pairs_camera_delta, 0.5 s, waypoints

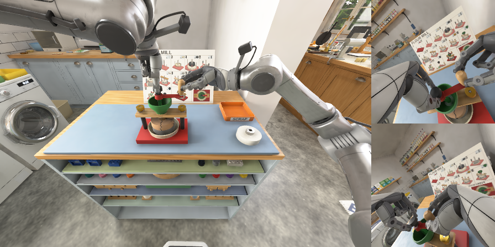R -6 -131 419, -93 34 12, -14 -63 76, 17, tips 15 31 134, 26 65 136, 7 63 135, -11 47 60. L -95 -121 408, 0 77 63, 25 61 -75, 15, tips 15 -29 134, 16 -71 135, 7 -48 67, -11 -47 60. Camera 386, 0 -77 -63

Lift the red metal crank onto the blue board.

R: position x=-1 y=+0 z=+0 grip=-15 thumb thumb_x=+4 thumb_y=+12 thumb_z=-3 index index_x=-1 index_y=-5 index_z=-2 middle middle_x=+0 middle_y=-6 middle_z=-2 ring ring_x=+0 ring_y=-1 ring_z=+0 | L: position x=+0 y=-1 z=+0 rotation rx=+0.0 ry=-0.1 rz=+0.2 grip=+6 thumb thumb_x=-1 thumb_y=+5 thumb_z=+0 index index_x=+0 index_y=-6 index_z=+0 middle middle_x=+0 middle_y=+0 middle_z=+0 ring ring_x=+0 ring_y=+1 ring_z=+0
